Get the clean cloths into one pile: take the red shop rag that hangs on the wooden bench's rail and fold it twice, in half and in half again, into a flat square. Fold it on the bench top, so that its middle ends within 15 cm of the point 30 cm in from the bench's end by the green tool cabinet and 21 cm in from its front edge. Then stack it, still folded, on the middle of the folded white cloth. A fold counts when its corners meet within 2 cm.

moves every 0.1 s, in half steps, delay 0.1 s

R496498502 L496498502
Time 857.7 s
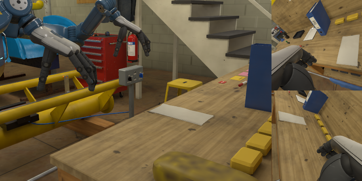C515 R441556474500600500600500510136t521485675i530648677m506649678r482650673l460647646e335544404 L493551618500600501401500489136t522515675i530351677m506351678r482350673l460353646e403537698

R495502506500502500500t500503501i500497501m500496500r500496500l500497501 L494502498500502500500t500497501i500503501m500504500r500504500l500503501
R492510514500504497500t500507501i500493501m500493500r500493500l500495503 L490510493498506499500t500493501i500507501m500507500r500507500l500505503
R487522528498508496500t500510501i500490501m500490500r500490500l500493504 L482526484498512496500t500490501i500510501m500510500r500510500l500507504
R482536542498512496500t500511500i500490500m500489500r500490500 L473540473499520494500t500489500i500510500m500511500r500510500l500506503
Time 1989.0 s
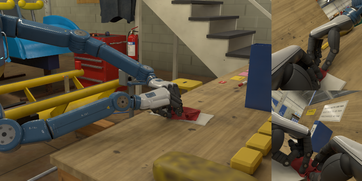C515 R539610551559573535575435509015t522548677i530584678m506584678r482585673l461589655e382603479 L538614566530583453455555570000t530437614i530426677m509438606r486443594l469445585e416540658

R500496510 L496502502
R500496510
R501494508
R501496508
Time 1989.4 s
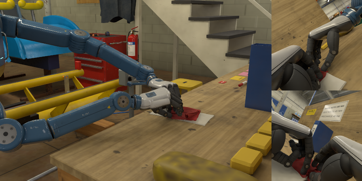C515 R540610553559573535575435509015t522548677i530584678m506584678r482585673l461589655e382603481 L538614567530583453455555570000t530437614i530426677m509438606r486443594l469445585e416540658

R500496507
R500496507
hold
hold
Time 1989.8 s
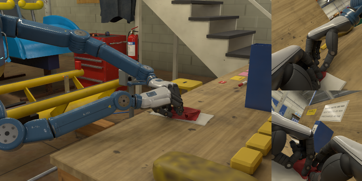C515 R540610554559573535575435509015t521548677i530584678m506584678r482585673l461589655e383603482 L538614567530583453455555570000t530437614i530426677m509438606r486443594l469445585e416540658

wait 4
Rt500501500 L496500502
L495496504
L495492506
L497488508
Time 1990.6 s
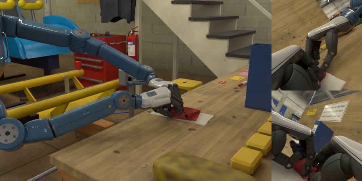C515 R540610554559573535575435509014t521549677i530584678m506584678r482585673l461589655e383603482 L538613567529583453455555570000t530437614i530426677m509438606r486443594l469445585e416539659

L496484509
Rt500499500 L494482508
L494484508
L494486508
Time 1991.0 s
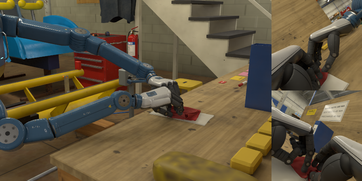C515 R540610554559573535575435509014t521549677i530584678m506584678r482585673l461589655e383603482 L538611568530583453455555570000t530437614i530426677m509438606r486443594l469445585e416537662

L496488509
L495490506
hold
hold
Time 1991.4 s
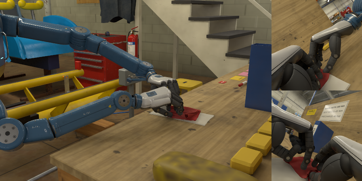C515 R540610554559573535575435509015t521548677i530584678m506584678r482585673l461589655e383603482 L538609569530583454455555570000t530437614i530426677m509438606r486443594l469445585e416536664

hold
hold
hold
L494496501
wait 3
L497496498
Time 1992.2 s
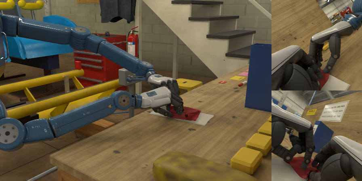C515 R540610554559573535575435509015t521548677i530584678m506584678r482585673l461589655e383603482 L537609569530583453455555570000t530437614i530426677m509438606r486443594l469445585e416536664

L496498495
L496500492
L494502491
L497504490
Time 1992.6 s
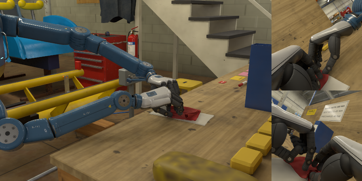C515 R540610554559573535575435509015t521548677i530584678m506584678r482585673l461589655e383603482 L537609568529583453455555570000t530437614i530426677m509438606r486443594l469445585e416536663

L497506493
L500508497
L500508500
L499508502
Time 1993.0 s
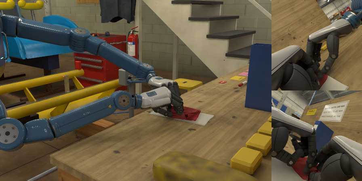C515 R540610554559573535575435509015t521548677i530584678m506584678r482585673l461589655e383603482 L538611566529583453455555570000t530437614i530426677m509438606r486443594l469445585e416537660

L500506503
L501506506
L499504504
L499502504
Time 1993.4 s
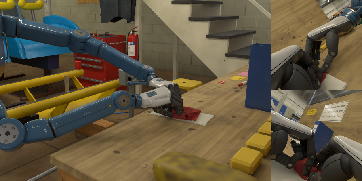C515 R540610554559573535575435509015t521548677i530584678m506584678r482585673l461589655e383603482 L539614566529583453455555570000t530437614i530426677m509438606r486443594l469445585e416539658

L498502503
hold
hold
R498494503
R497492500
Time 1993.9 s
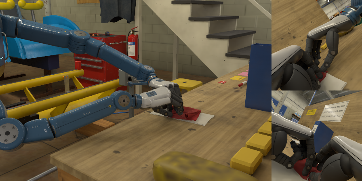C515 R540610554559573535575435509015t521548677i530584678m506584678r482585673l461589655e383603482 L539614567530583453455555570000t530437614i530425677m509438606r486443594l469445585e416540657

R498488496
R499484492
R499480484
R500480476
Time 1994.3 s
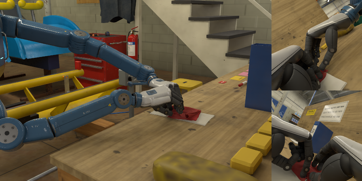C515 R540608553559573535575435509015t521548677i530584678m506584678r482585673l461589655e383603481 L539614567529583453455555570000t530437614i530425677m509438606r486443594l469445585e416540657

R502482470497498500500
R503484468496492502500
R508488469489486505500
R512492469484482506500
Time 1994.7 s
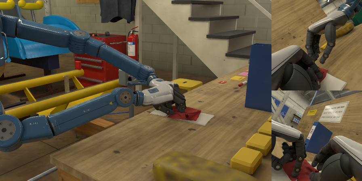C515 R542605546557574535575436514015t521548677i530584678m506584678r482585673l461589655e385598473 L539614567530583453455555570000t530437614i530425677m509438606r486443594l469445585e416540657

R514492471480478508500
R513494468479478509500e558380433
R513494468480478510500e552396459 L496500502
R511494474481478509500
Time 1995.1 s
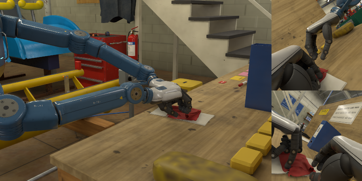C515 R545605539548582530575443534015t521548677i530584678m506584678r482585673l461589655e395577457 L539614567529583453455555570000t530437614i530425677m509438606r486443594l469445585e416540657

R510492480486484505500
R505492486492490504500
R499496494495494504500
hold
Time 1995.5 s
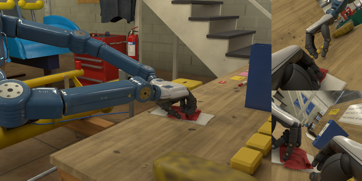C515 R547604534542586528573450547015t521548677i530584678m506584678r482585673l461589655e401563453 L539614567529583453455555570000t530437614i530426677m509438606r486443594l469445585e416540657

hold
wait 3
R496496505
hold
hold
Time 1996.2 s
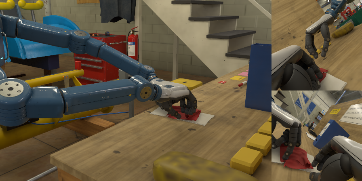C515 R547604535542587527572450548015t521548677i530584678m506584678r482585673l461589655e402563453 L539614567529583453455555570000t530437614i530425677m509438606r486443594l469445585e416540657

R496498502
hold
R495498504501502498500
R493498510504504498500
R489500519508508499500
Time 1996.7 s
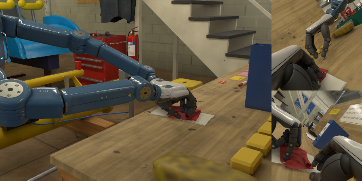C515 R547604535542586528573449546015t521548677i530584678m506584678r482585673l461589655e402563453 L539614567529583453455555570000t530437614i530425677m509438606r486443594l469445585e416540657

R483502530514514495500
R479504539517518493500
R477504542519522491500
R480504542519522491500
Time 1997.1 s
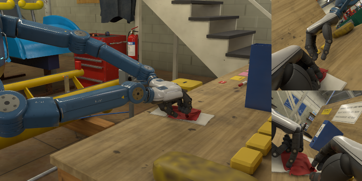C515 R544605542548581532575443532015t521548677i530584678m506584678r482585673l461589655e397573456 L539614567529583453455555570000t530437614i530425677m509438606r486443594l469445585e416540657

R481508540519522491500
R483510534517520493500
R486514527512516494500
R492512519506510495500
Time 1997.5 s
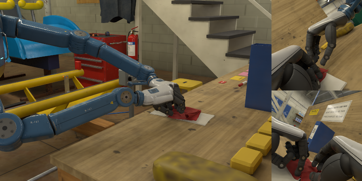C515 R540606549557574535576436513015t521548677i530584678m506584678r482585673l461589655e387596471 L539614567529583453455555570000t530437614i530425677m509438606r486443594l469445585e416540657

R495512514
R499510509
R499508504
R498506503500502500500 L496500499
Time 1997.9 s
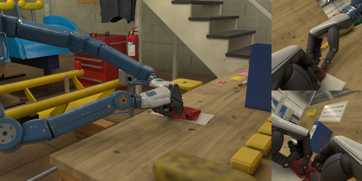C515 R540609552559573535575435509015t521548677i530584678m506584678r482585673l461589655e383602478 L539614567529583453455555570000t530437614i530425677m509438606r486443594l469445585e416540657

hold
R498500503
hold
L496500502
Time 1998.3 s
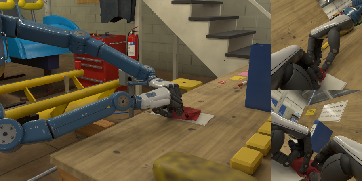C515 R540610552559573535575435509015t521548677i530584678m506584678r482585673l461589655e382603480 L539614567530583453455555570000t530437614i530426677m509438606r486443594l469445585e416540657

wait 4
R497498500
R498498499
hold
hold
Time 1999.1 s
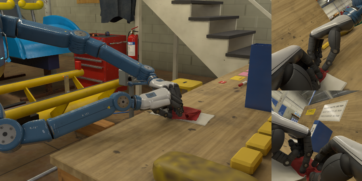C515 R540610551559573535575435509015t521548677i530584678m506584678r482585673l461589655e382603479 L539614567529583453455555570000t530437614i530425677m509438606r486443594l469445585e416540657

hold
L496498502
L496494502
L497488500
L497482500
R496496502 L496478505
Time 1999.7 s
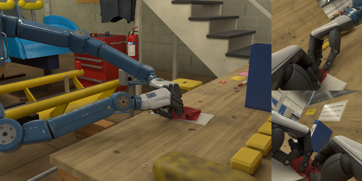C515 R540611551559573535575435509015t521548677i530584678m506584678r482585673l461589655e382603479 L539613567529583453455555570000t530437614i530426677m509438606r486443594l469445585e416540657

L497478508
L501480513
L501484516
L503484517
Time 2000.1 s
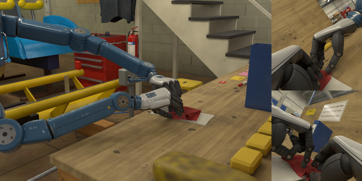C515 R540610551559573535575435509015t521548677i530584678m506584678r482585673l461589655e382603479 L540609568530583454455555570000t530437614i530426677m509438606r486443594l469445585e416537659

L501486516
L499488512
L497492508
hold
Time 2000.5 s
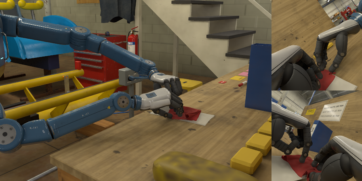C515 R540610551559573535575435509015t521548677i530584678m506584678r482585673l461589655e382603479 L541607571530583453455555570000t530437614i530426677m509438606r486443594l469445585e416535661

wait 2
R496496505
R495496506
R494496508 L496496502
R497496508
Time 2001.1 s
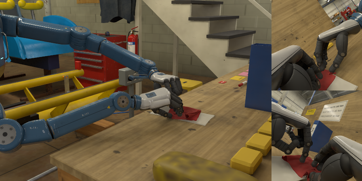C515 R540610552559573535575435509015t521548677i530584678m506584678r482585673l461589655e382603480 L541607571529583453455555570000t530437614i530426677m509438606r486443594l469445585e416535661

R499496509
R499496509
R499496509
hold
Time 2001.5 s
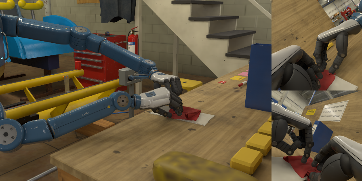C515 R539610553559573535575435509015t521548677i530584678m506584678r482585673l461589655e382604481 L541607571529583453455555570000t530437614i530426677m509438606r486443594l469445585e416535661

R499496504
R499496502
hold
hold
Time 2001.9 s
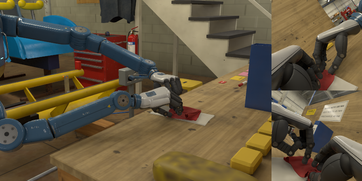C515 R540610554559573535575435509015t521548677i530584678m506584678r482585673l461589655e383604482 L541607571529583453455555570000t530437614i530426677m509438606r486443594l469445585e416535661

hold
Lm499502503r500501505
Lm499498507r499499507
Lm500498508r499499507
Lm500498507r499498507
Lm500500505r500498507
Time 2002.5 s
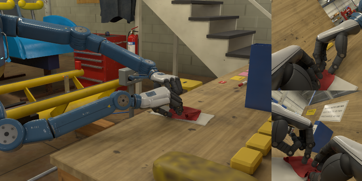C515 R540610554559573535575435509015t521548677i530584678m506584678r482585673l461589655e383604481 L541607571530583453455555570000t530437614i530426677m508437612r485443600l469445585e416535661

Lm500501504r500498507
Lm500501504r500499506
Lm500501504r500500505
Lm500501504r500501504
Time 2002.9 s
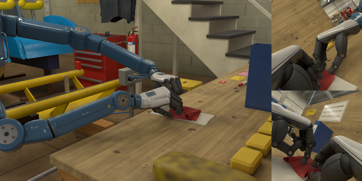C515 R540610554559573535575435509015t521548677i530584678m506584678r482585673l461589655e383604481 L541607571529583453455555570000t530437614i530426677m508438618r485441609l469445585e416535661

Lm500501504r500501504
Lm500501504r500501504
Lm500501504r500501504
Lm500501504r500501504
L493498500500498500500m500501504r500501504
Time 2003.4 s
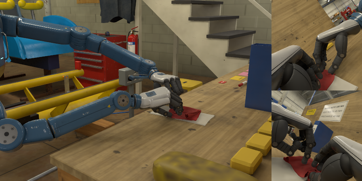C515 R540610554559573535575435509015t521548677i530584678m506584678r482585673l461589655e383604481 L541607571529583453455555570000t530437614i530426677m508440626r485443616l469445585e416535661

L490498497500494500500m500501504r500501504
L484500491500486500500m500501504r500501504
L479500488500482500500m500501504r500501504
L476502485498482499500m500500504r500501504
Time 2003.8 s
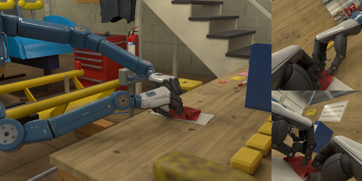C515 R540610554559573535575435509015t521548677i530584678m506584678r482585673l461589655e383604481 L539607569532584456450555567000t530437614i530426677m508441631r485444622l469445585e416534665

L479502485498482499500m500500504r500500504
L482506487500486500500m500500504r500500504
L486504492500490500500m500500504r500500504
L491508496m500500504r500500504
